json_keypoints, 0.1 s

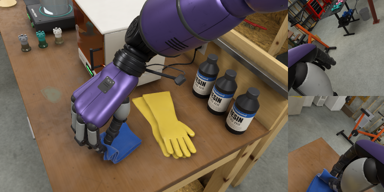R 613 -780 938, 3 2 -100, 52 85 3, 0, tips 29 72 215, 36 100 220, 7 96 218, -22 94 213, -48 97 191. L 768 -15 1037, 0 0 -100, -100 0 0, 168, tips 26 19 216, 37 -182 218, 7 -183 219, -22 -184 213, -49 -181 180. Camera 432 -368 1582, 13 -70 -70, -96 -26 8
{"right": {"points": [609.7, -782.1, 1057.7, 607.6, -788.5, 937.5, 618.0, -771.4, 938.1], "thumb": [28.5, 72.5, 214.9], "index": [36.5, 99.7, 219.8], "middle": [7.4, 96.0, 218.4], "ring": [-21.5, 93.7, 212.7], "little": [-48.4, 97.0, 190.9]}, "left": {"points": [768.2, -15.3, 1157.5, 674.1, -15.4, 1037.6, 862.1, -15.2, 1037.3], "thumb": [26.5, 18.6, 216.2], "index": [36.8, -182.5, 218.3], "middle": [7.0, -183.1, 219.2], "ring": [-21.9, -183.9, 212.8], "little": [-49.0, -180.9, 179.9]}}

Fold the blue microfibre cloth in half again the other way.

{"right": {"points": [601.9, -798.1, 1057.9, 599.3, -803.0, 937.6, 609.4, -785.8, 938.4], "thumb": [29.4, 92.2, 207.8], "index": [35.4, 82.1, 213.6], "middle": [7.8, 91.3, 216.1], "ring": [-21.5, 93.5, 212.7], "little": [-48.3, 96.5, 190.9]}, "left": {"points": [768.0, -15.0, 1157.8, 674.0, -15.1, 1037.8, 862.0, -14.8, 1037.7]}}
